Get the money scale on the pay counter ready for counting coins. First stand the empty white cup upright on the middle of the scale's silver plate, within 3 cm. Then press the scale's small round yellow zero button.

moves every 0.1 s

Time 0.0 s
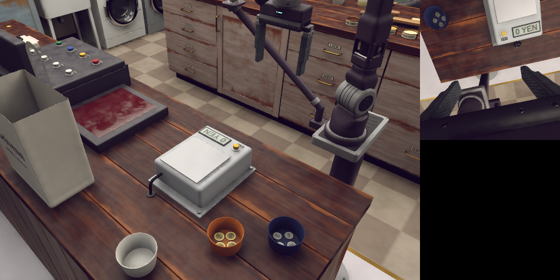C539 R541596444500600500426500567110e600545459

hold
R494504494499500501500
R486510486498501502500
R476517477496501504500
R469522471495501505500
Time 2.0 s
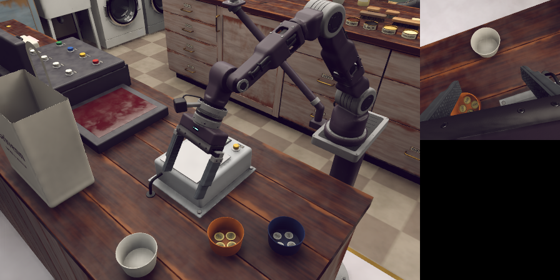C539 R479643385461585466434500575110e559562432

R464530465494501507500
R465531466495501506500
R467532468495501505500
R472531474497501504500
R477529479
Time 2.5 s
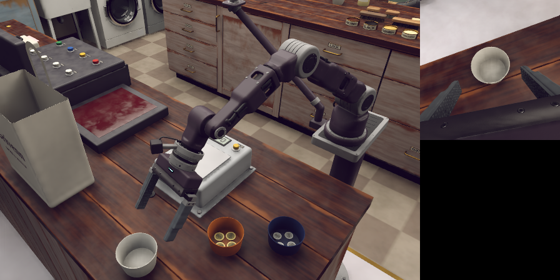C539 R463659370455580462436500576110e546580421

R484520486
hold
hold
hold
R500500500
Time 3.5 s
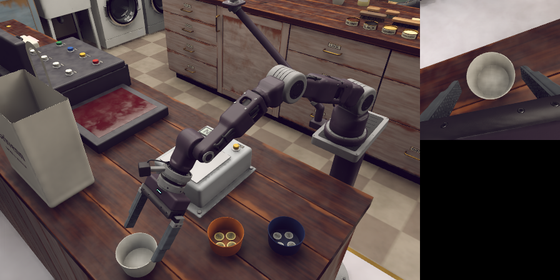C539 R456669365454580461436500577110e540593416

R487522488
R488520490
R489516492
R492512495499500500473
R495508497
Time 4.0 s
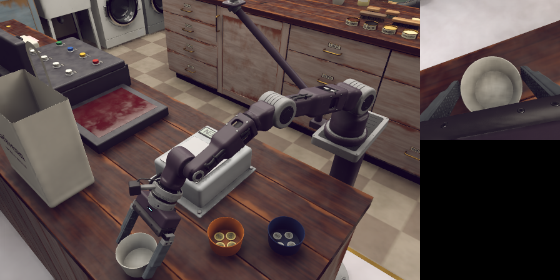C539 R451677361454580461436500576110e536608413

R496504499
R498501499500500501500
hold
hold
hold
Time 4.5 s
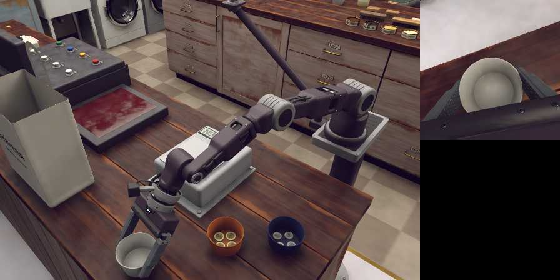C539 R450678360454579461436500576093e535610413

hold
R500488500
R500474501
R501460503
R503454507
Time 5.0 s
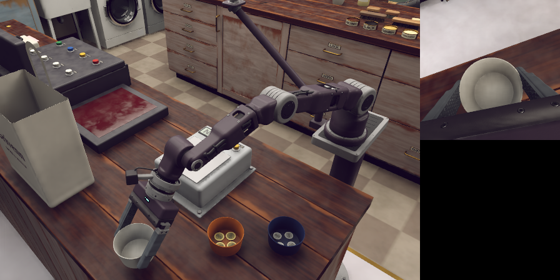C539 R450667361453579461436500576093e536605414

R507453515
R511457524
R516467534
R521477540
R521487540
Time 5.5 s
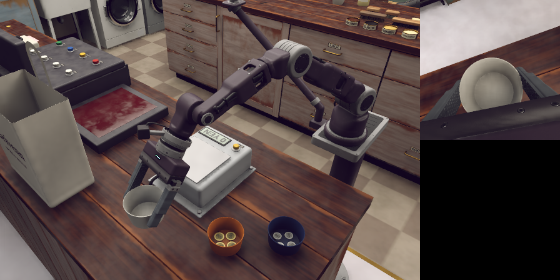C539 R458649376453579460436500576093e543582424

R517493534
R510498521
R504501508
R501501501
hold
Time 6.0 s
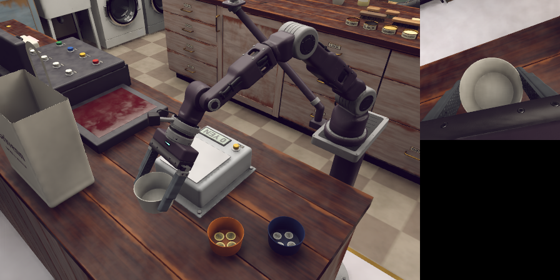C539 R461648383454579461436500576093e547574430

hold
R507500516
R515500533
R521500548
R524501552
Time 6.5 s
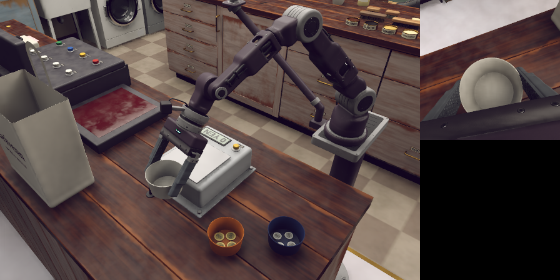C539 R467648396453579461436500577093e550567438

R525500554
R526499555
R526500555
R526503553
R521508544
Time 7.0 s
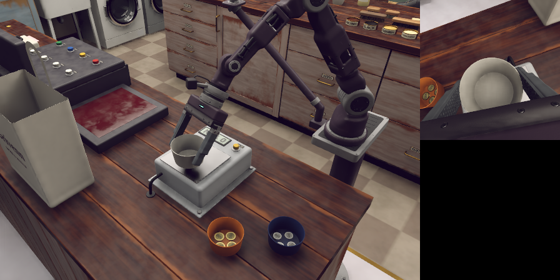C539 R480649423453579461436499577093e558558459

R514512532
R508514518
R504514508
R501510503e495503499
R501506501500500500517e497502497
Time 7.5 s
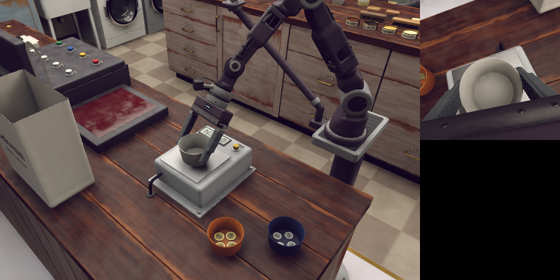C539 R483655430453579461436500576093e557558466

R500503500e498501497
R500502500
hold
hold
hold
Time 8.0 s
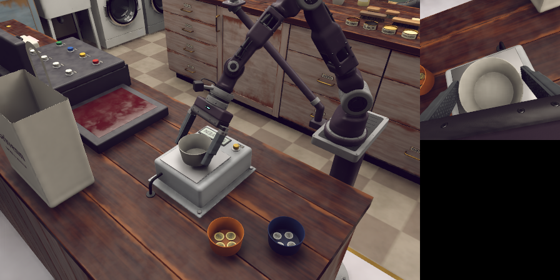C539 R483655430453579461436500576110e557559465

R500489500502500497500
R502477501505500495500
R507467503507500493500
R514465506507500491460
R526474511508500490460
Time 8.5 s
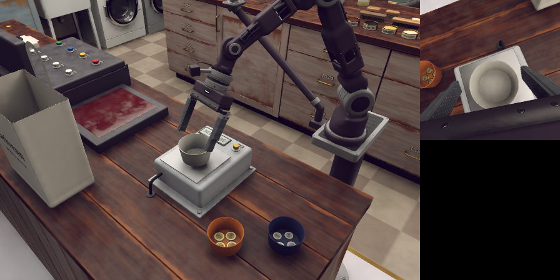C539 R487642432463587468435500576110e564554458

R537487515509500490460
R545498517510500489460
R547504517510500488460
R544511517510500488460
R540519517510500488460
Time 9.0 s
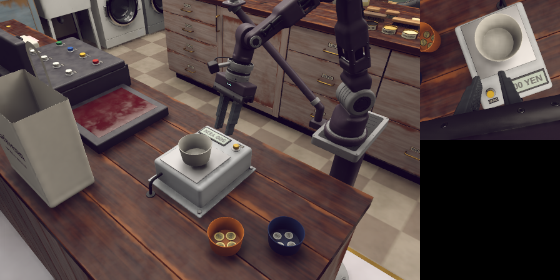C539 R508643440479596483435500576021e576549455

R531528512510500488468
R521533508510500488500
R511530505509499490500
R506523503508499491500
R503515502506500493500
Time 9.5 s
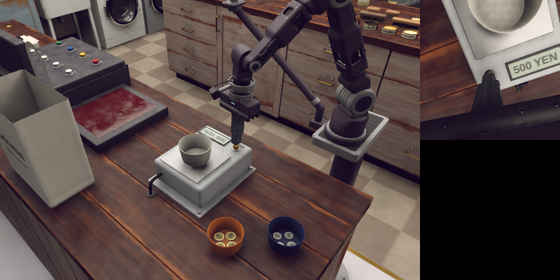C539 R516657443497600498435500576000e569552451

R502511501504500495500
R501509500
R501508500
R500505500
hold
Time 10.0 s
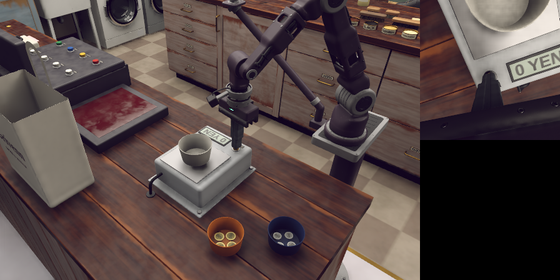C539 R516660443500600500435500576000e565554449

hold
R500491500
R500477500500500500540
R500463500500500500540
R500455499500500500540
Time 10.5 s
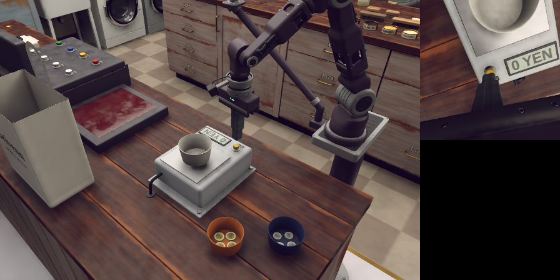C539 R517650443500600500435500576000e569552450

R500450499500500500540
R501450500500500500540
R501458501500500500540
R501470501500500499540
R501484500500500499540
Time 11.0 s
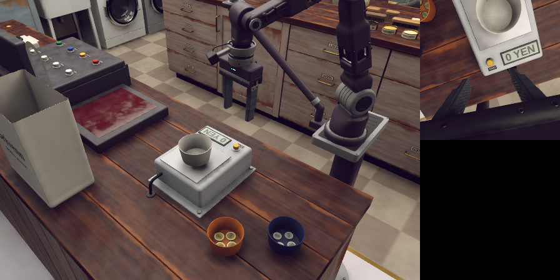C539 R517630443500600500435500576084e577549453

R500494500500500500537
hold
R500500500
hold
hold
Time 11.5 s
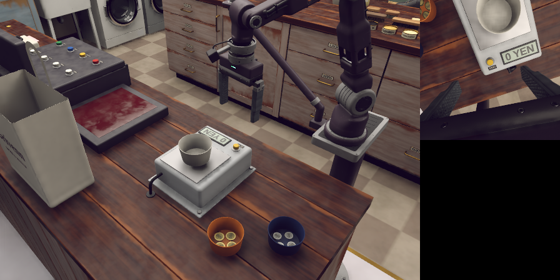C539 R517629443500600500435499576110e577549453

hold
hold
hold
hold
hold
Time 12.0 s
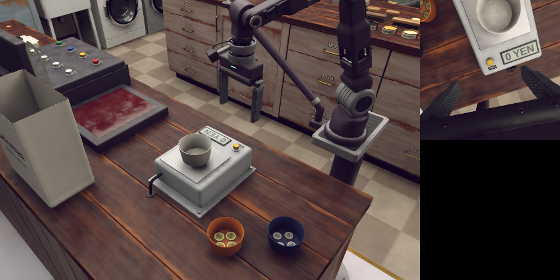C539 R517629443500600500435499576110e577549453

hold
hold
hold
hold
hold
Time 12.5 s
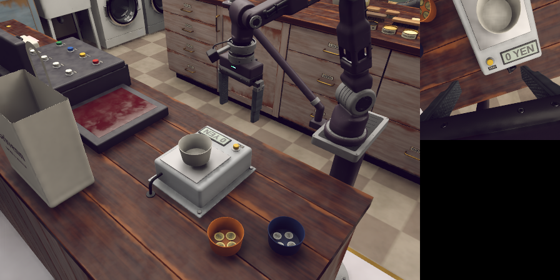C539 R517629443500600500435499576110e577549453

done
